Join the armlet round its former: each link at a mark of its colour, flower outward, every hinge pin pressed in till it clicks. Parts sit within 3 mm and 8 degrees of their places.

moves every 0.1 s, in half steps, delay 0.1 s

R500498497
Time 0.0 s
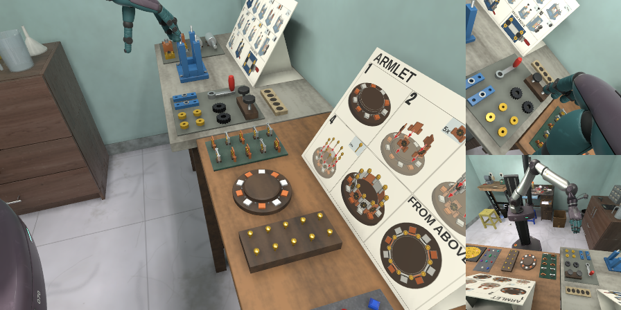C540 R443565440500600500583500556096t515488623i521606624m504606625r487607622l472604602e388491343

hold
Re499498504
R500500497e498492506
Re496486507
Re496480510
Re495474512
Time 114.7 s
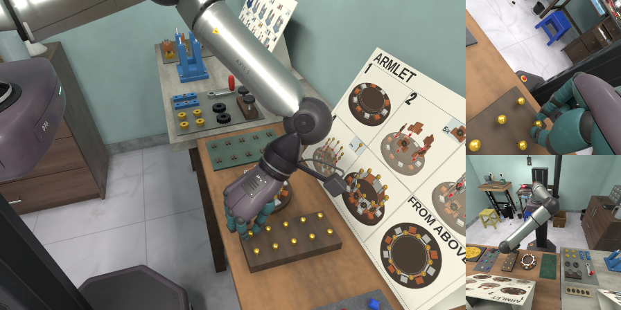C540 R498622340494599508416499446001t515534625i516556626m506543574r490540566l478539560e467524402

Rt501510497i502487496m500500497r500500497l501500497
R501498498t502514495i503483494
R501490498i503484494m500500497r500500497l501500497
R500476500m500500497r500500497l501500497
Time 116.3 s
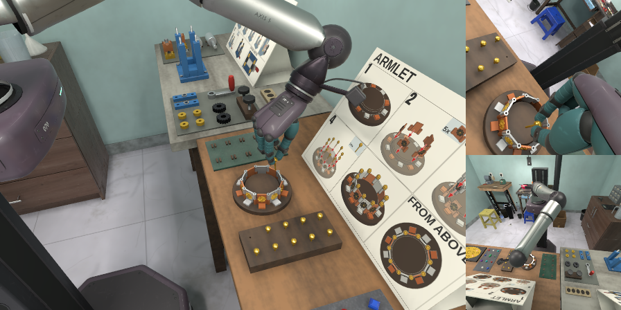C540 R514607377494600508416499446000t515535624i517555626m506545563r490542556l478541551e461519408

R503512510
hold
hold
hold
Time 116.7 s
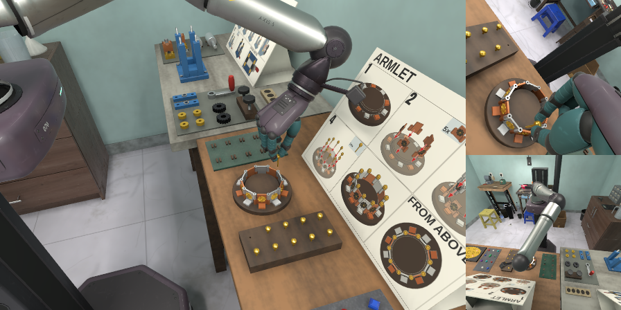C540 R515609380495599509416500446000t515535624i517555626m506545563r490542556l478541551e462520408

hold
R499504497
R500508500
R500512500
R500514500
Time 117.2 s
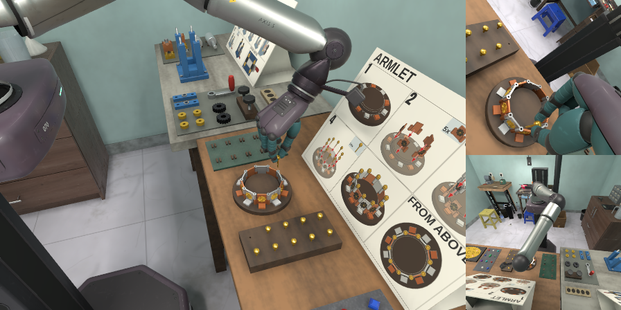C540 R515611380495599509416500446000t515535624i517555626m506545563r490542556l478541551e462520408

R498512499
R499510497
R499508497t503513495i502486494r500501500
R499508497
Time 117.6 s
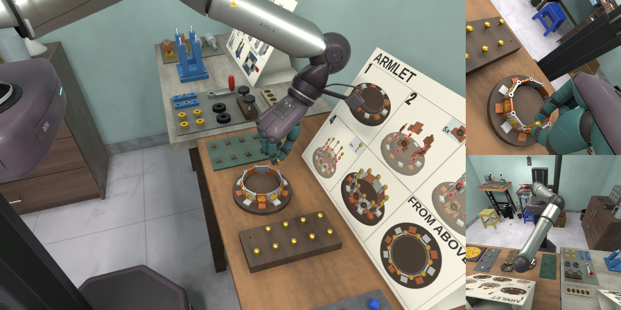C540 R515613380495599509416500446000t515535624i517554626m506545563r490542556l478541551e462522408

hold
R498506499
hold
hold
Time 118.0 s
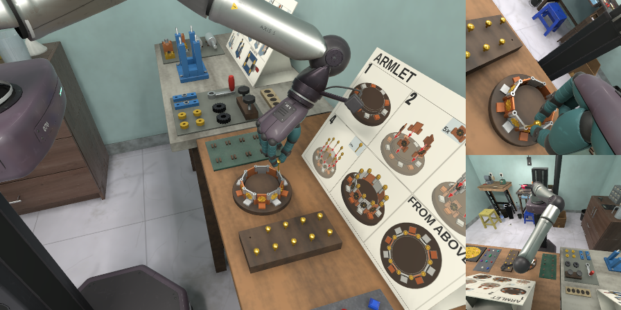C540 R515614380495599509416500446000t516535623i517555626m506545563r490543556l478541551e463522407

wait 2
R497504497
R498508495
R500512496e500518500
R500512496e503518499
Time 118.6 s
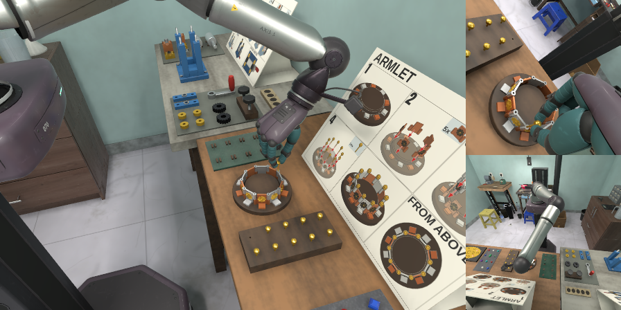C540 R515615380495599509416500446000t516535623i517555626m506545563r490543556l478541551e463523407

R499512497
R498510499t501510497i501489496
Rt500503499i500496499
Rt500499500i500501500
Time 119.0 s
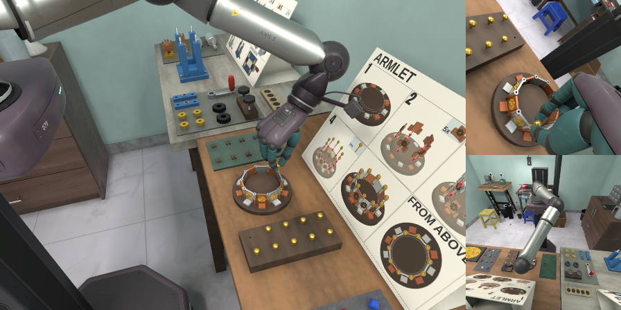C540 R515617380495599509416500446000t516535623i517555626m506545563r490543556l478541551e463525407

R499502497t500497500i500503500
Rt500495500i500505500
Rt500493500i499509499m500498504r500498503l500500503
Rt499496501m500499504r500497504l500499503
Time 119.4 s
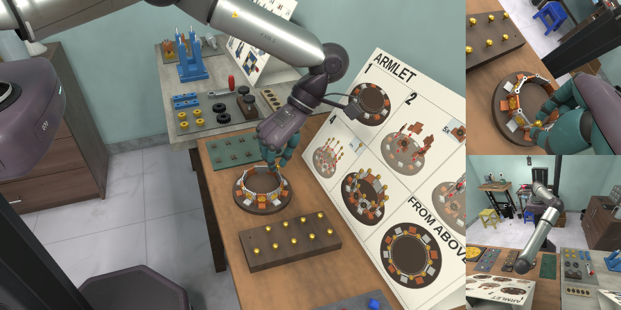C540 R515617380495599509416500446007t516531624i517559626m506545563r490543556l478541551e463525407

Rt499499501i499504500m500500505r500500505l501498506
Rm500500503r500499504l500499504
R499494497r500500502l500500503
R499490497m500498504r500500502l500500502
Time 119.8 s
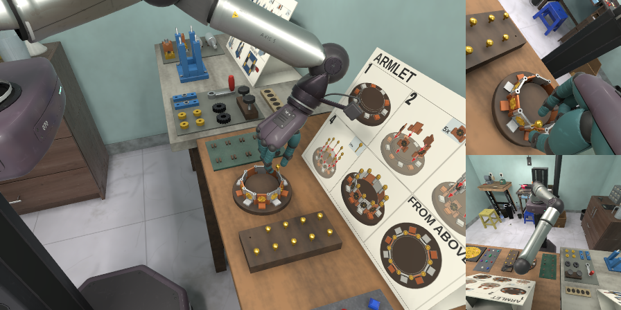C540 R515617380495599509416500446012t515528625i516565626m506544568r490541562l478540557e463525407

R500482496m500499504r500500502
R499478493r500499503
R493476491m500500502r500500502l501500501
R486480488m500501502r500500502
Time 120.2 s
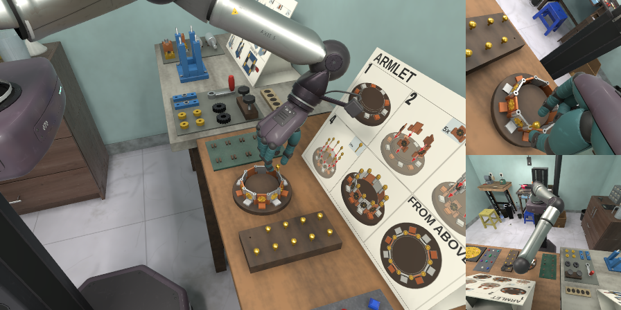C540 R515615379495599509416500446011t515529625i516565626m507543572r490540565l478540558e462523408

R482486486
R482494486
R487500488
R492504493
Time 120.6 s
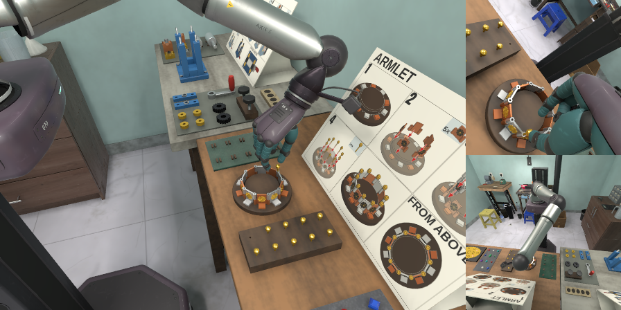C540 R513613378495599509416500446011t515529625i516565626m507544574r490540566l479540559e461521409

R495510496
R498514499
R498516499
R499518497
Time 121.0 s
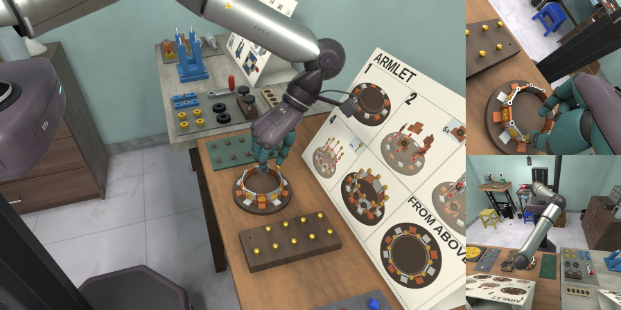C540 R512614377495599509416500446011t515529624i516565626m507544574r490540566l479540559e461522409

R499522497
R499524497
hold
hold
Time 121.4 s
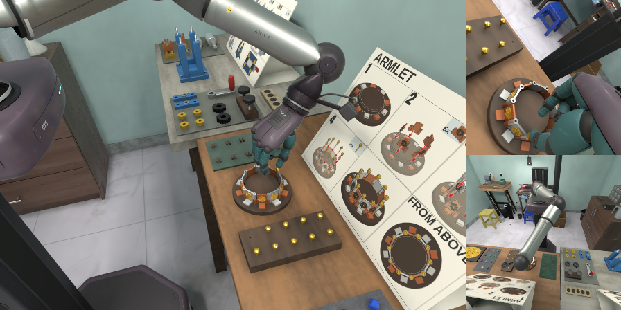C540 R513617377495599509416500446011t515529624i516565626m507544574r490540566l479540559e462523408

hold
R496500499
R496492494499498502500
R494478478499490502500
R492468456499480502500t501500500
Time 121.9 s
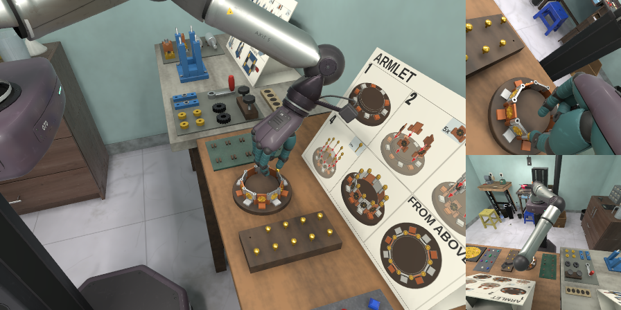C540 R512616377495599509416500446011t515529624i516565626m507544574r490540566l479540559e461523409

R488472418500460500500e483484517
R482482385500442500500
R477492359500430500500
R476496350499426502500
